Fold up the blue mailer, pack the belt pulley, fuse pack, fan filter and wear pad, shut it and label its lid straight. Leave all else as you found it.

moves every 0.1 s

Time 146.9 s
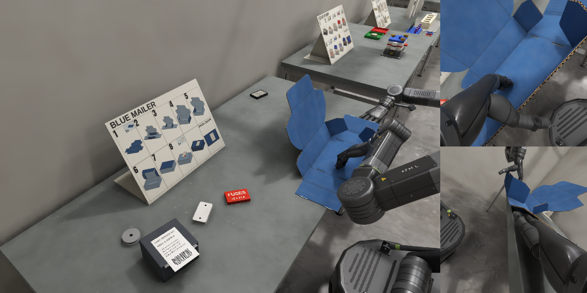C537 R676704548473594478427465441029t556604575i527643597m504653602r482645598l460623585e763651529 L627688464511599489565484426096t561516611i521396624m504394623r487393622l472396602e590648389

R492496494
R492493494499498501500
R492491495499498501500m500499502
R492492494499497501500
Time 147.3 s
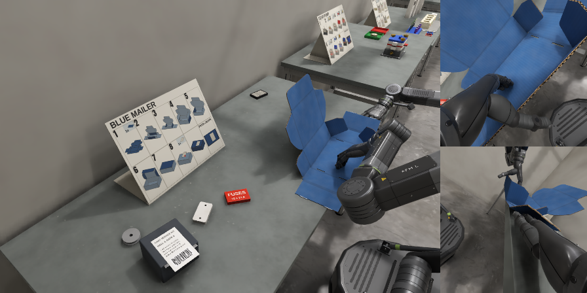C537 R674702545472593476429464439029t556604575i527643597m504652604r482645598l460623585e761652529 L627688464511599489565484426096t561516611i521396624m504394623r487393622l472396602e590648389

R491494494499497501500m501500501
R490495493499497501500m501502498
R490494493499497501500m501503497
R490494492499496500500m501503497
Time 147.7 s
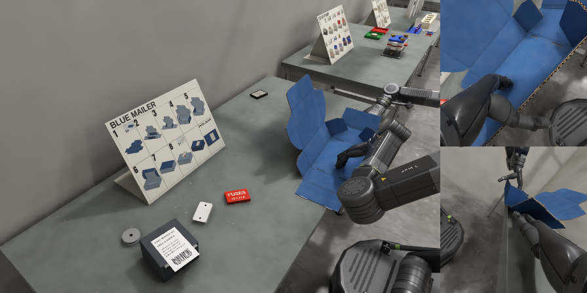C537 R670699543472592474432462437029t556604575i527643597m504652604r482645598l460623585e759653530 L627688464511599489565484426096t561516611i521396624m504394623r487393622l472396602e590648389

R490494492500496500500
R489494492500495500500m501503497
R489495491501495499500
R489495492501495498500
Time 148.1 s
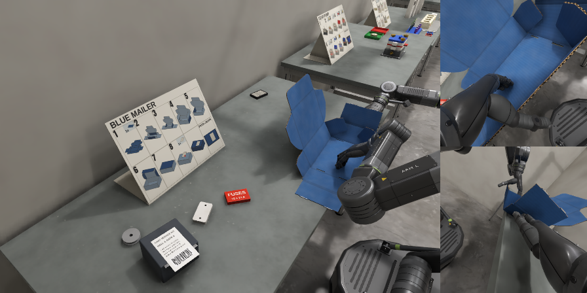C537 R667696540472592471437460434031t556604575i527643597m504657598r482645598l460623585e756653531 L627688464511599489565484426096t561516611i521396624m504394623r487393622l472396602e590648389

R490495492501496498500
R490495492501496499500m502498502
R490496493501495499500
R491497494m501497503
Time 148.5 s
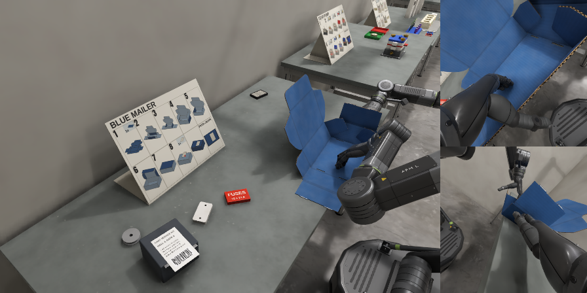C537 R664693538473591469441458431031t556604575i527643597m504656599r482645598l460623585e753654532 L627688464511599489565484426096t561516611i521396624m504394623r487393622l472396602e590648389

R494498496501497498500m502497503
R496499497m501498502
Rm501501497
Rm500502496
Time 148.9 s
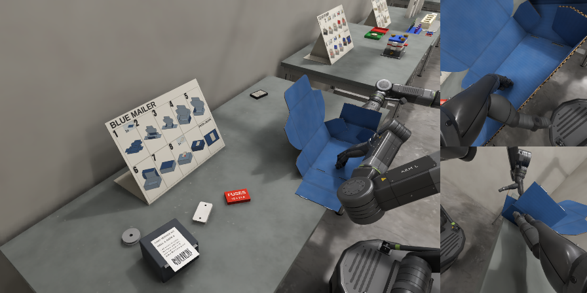C537 R663693537474591469442460430027t556604575i527643597m505649607r482645598l460623585e751654533 L627688464511599489565484426096t561516611i521396624m504394623r487393622l472396602e590648389

Rm500503494
Rm500504493
Rm500505492
Rm499506491
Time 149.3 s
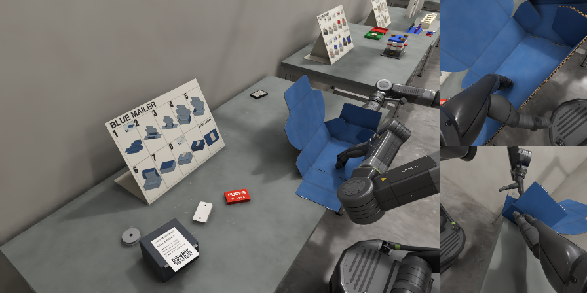C537 R663693537475592469441460429028t556604575i527643597m505651603r482645598l460623585e751654533 L627688464511599489565484426096t561516611i521396624m504394623r487393622l472396602e590648389

Rm499507491
Rm499507490
Rm500508490
Rm500503497
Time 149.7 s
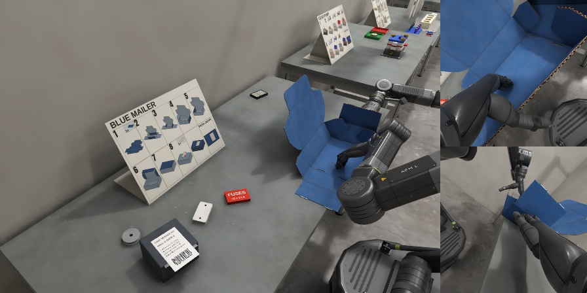C537 R663693537475592469441460429030t556604575i527643597m504655597r482645598l460623585e751654533 L627688464511599489565484426096t561516611i521396624m504394623r487393622l472396602e590648389

hold
Rm500500501
Rm500500501
R497500498500499500500m500500501
R495499496m500500501 L499508499
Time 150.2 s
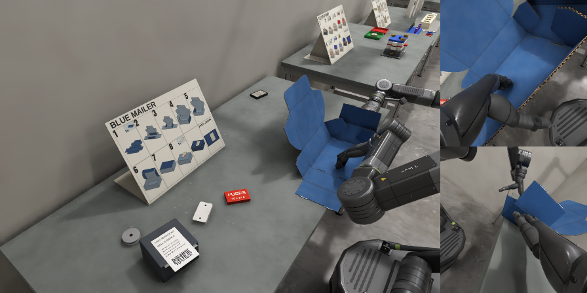C537 R663693537475591469442460429030t556604575i527643597m504655599r482645598l460623585e751654533 L627688464511599489565484426096t561516611i521396624m504394623r487393622l472396602e590648389

R493497494500498500500m500500501 L499508499496500497500
R492495493500498501500m500500501
R492494492500498501500 L499507499496500496500
R492494492499498501500m501500500 L499507499
